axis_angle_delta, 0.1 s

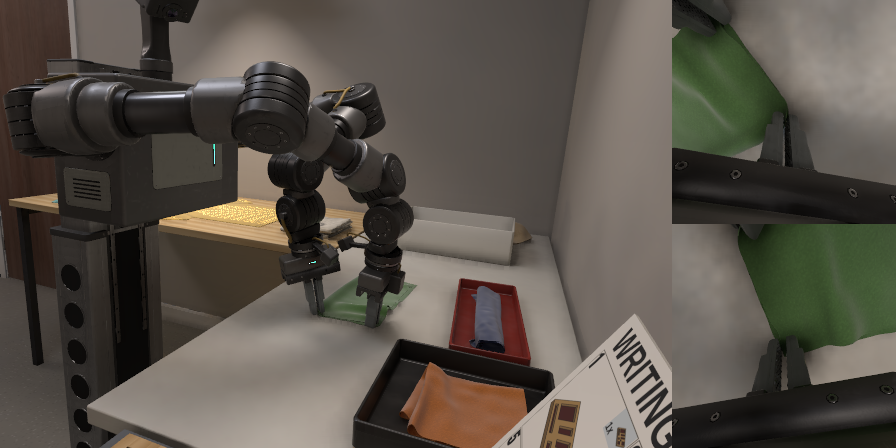R 547 23 795, -12 14 -98, 4 99 13, 8. L 427 24 794, 14 14 -98, -71 -67 -20, 5. Base. Camera 774 -760 1161, -36 91 -22, 92 38 5

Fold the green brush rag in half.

right position: 0.0 0.1 -0.2; rotation: 0.84 0.54 -0.08 0.3; gripper: 0.7
left position: 0.2 0.1 -0.2; rotation: 0.68 -0.74 0.00 2.5; gripper: 0.7
base: 0.0 0.0 0.0
